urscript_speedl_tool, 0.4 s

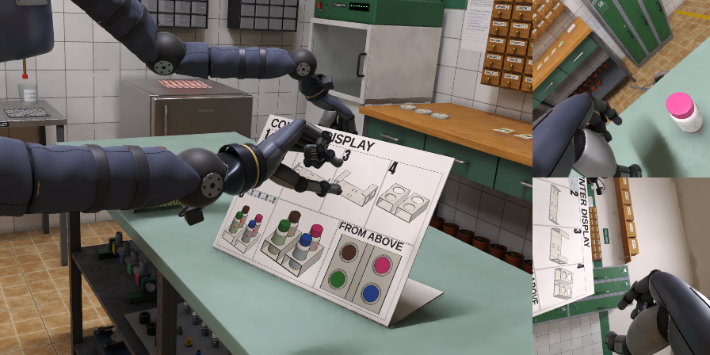R 112 242 849, 93 35 15, 7 -56 82, 20, tips 15 22 124, 15 71 125, 6 43 74, -10 40 66, -21 39 59. L 191 349 1464, 0 100 0, -92 -1 -39, 40, tips 15 -9 124, 15 -84 125, 6 -44 74, -10 -40 66, -21 -39 60. Base. Camera 510, 2 29 96, 100 -6 0

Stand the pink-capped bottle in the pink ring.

speedl(in_tool([0.000, 0.000, 0.000, 0.00, 0.00, 0.00]), a=5) # right
rq_move(203) # right
set_thumb([0.000, 0.000, 0.000]) # right
set_index([0.000, 0.000, 0.000]) # right
set_middle([0.000, 0.000, 0.000]) # right
set_ring([0.000, 0.000, 0.000]) # right
set_little([0.000, 0.000, 0.000]) # right
speedl(in_tool([-0.001, 0.000, 0.001, 0.00, 0.00, 0.00]), a=5) # left
rq_move(149) # left
set_thumb([0.000, 0.000, 0.000]) # left
set_index([0.000, 0.000, 0.000]) # left
set_middle([0.000, 0.000, 0.000]) # left
set_ring([0.000, 0.000, 0.000]) # left
set_little([0.000, 0.000, 0.000]) # left
set_base([0.073, -0.004, -0.266])
